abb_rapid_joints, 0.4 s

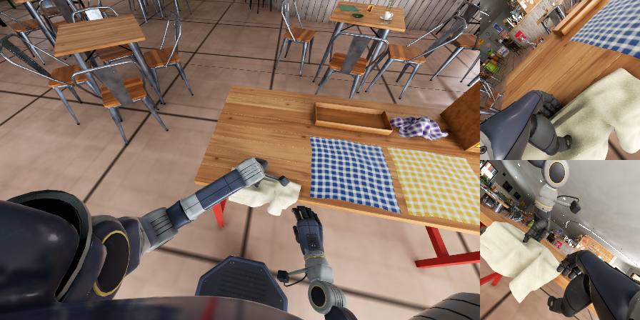R joints -30 -45 3 105 44 22 -35, 337 -143 13, 63 13 -76, 75 16 65, 50, tips 15 14 124, 21 79 125, 4 79 125, -13 80 121, -27 81 109. L joints 19 25 -66 90 -1 -73 42, 479 9 15, -2 0 -100, -99 14 2, 53, tips 15 -16 124, 21 -85 126, 4 -84 125, -13 -87 121, -28 -89 109. Torso joints 590. Base. Head 12 54. Camera 103 14 661, 57 12 -81, 20 -98 0
T_ROB_R: MoveAbsJ [-30.4,-45.0,3.4,104.5,43.5,22.4,-35.2], vmax, fine, tool0;
T_ROB_R: g_MoveTo 49.9;
T_ROB_R: Set_thumb [14.7,14.2,124.0];
T_ROB_R: Set_index [21.2,78.7,125.0];
T_ROB_R: Set_middle [4.0,79.5,125.4];
T_ROB_R: Set_ring [-12.7,79.5,121.2];
T_ROB_R: Set_little [-27.5,81.3,109.5];
T_ROB_L: MoveAbsJ [18.9,24.6,-65.6,90.3,-1.0,-72.7,42.3], vmax, fine, tool0;
T_ROB_L: g_MoveTo 53.1;
T_ROB_L: Set_thumb [15.1,-16.2,124.5];
T_ROB_L: Set_index [20.9,-84.7,125.8];
T_ROB_L: Set_middle [4.0,-84.0,125.3];
T_ROB_L: Set_ring [-12.6,-86.8,121.2];
T_ROB_L: Set_little [-27.7,-89.0,109.2];
Set_torso [589.9];
Set_base [0.0,0.0,0.0];
Set_head [11.5,54.4];

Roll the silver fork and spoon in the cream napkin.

T_ROB_R: MoveAbsJ [-30.4,-45.0,3.4,104.5,43.6,22.3,-35.2], vmax, fine, tool0;
T_ROB_R: g_MoveTo 50.3;
T_ROB_R: Set_thumb [14.8,13.9,124.0];
T_ROB_R: Set_index [21.2,78.9,125.0];
T_ROB_R: Set_middle [4.0,79.8,125.4];
T_ROB_R: Set_ring [-12.6,78.9,121.2];
T_ROB_R: Set_little [-27.4,81.5,109.4];
T_ROB_L: MoveAbsJ [17.4,26.1,-64.7,88.1,0.3,-72.2,42.6], vmax, fine, tool0;
T_ROB_L: g_MoveTo 47.7;
T_ROB_L: Set_thumb [15.5,-20.2,123.9];
T_ROB_L: Set_index [20.8,-78.3,125.0];
T_ROB_L: Set_middle [4.0,-79.1,125.0];
T_ROB_L: Set_ring [-12.6,-76.7,121.2];
T_ROB_L: Set_little [-27.5,-78.6,109.2];
Set_head [11.4,54.4];
